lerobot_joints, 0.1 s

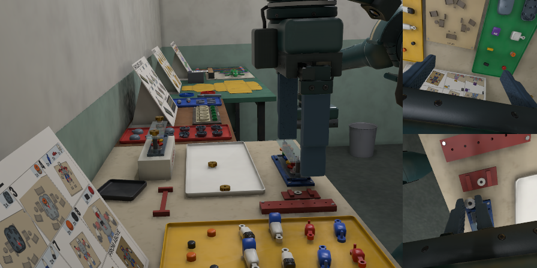R joints 61 60 -72 143 -105 97 -12, 274 -198 101, 0 0 -100, 100 3 0, 18. L joints -25 124 31 97 121 -88 23, 426 376 305, 0 0 -100, 0 100 0, 110. Torso joints 381. Base. Camera 514 790 429, 2 -97 -26, -100 -1 -4
{"right_j1.pos": 61.1, "right_j2.pos": 60.2, "right_j3.pos": -71.9, "right_j4.pos": 143.4, "right_j5.pos": -104.6, "right_j6.pos": 96.6, "right_j7.pos": -11.6, "right_grip.pos": 16, "left_j1.pos": -25.0, "left_j2.pos": 124.5, "left_j3.pos": 31.1, "left_j4.pos": 97.4, "left_j5.pos": 120.8, "left_j6.pos": -87.6, "left_j7.pos": 23.4, "left_grip.pos": 100, "t1.pos": 380.9, "forward.pos": 0.0, "left.pos": 0.0, "turn_left.pos": 0.0}

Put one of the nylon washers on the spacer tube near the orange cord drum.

{"right_j1.pos": 62.4, "right_j2.pos": 67.8, "right_j3.pos": -68.5, "right_j4.pos": 144.0, "right_j5.pos": -99.6, "right_j6.pos": 95.6, "right_j7.pos": -17.8, "right_grip.pos": 0, "left_j1.pos": -24.9, "left_j2.pos": 124.5, "left_j3.pos": 31.1, "left_j4.pos": 97.4, "left_j5.pos": 120.8, "left_j6.pos": -87.6, "left_j7.pos": 23.4, "left_grip.pos": 100, "t1.pos": 380.8, "forward.pos": 0.0, "left.pos": -0.2, "turn_left.pos": 0.0}
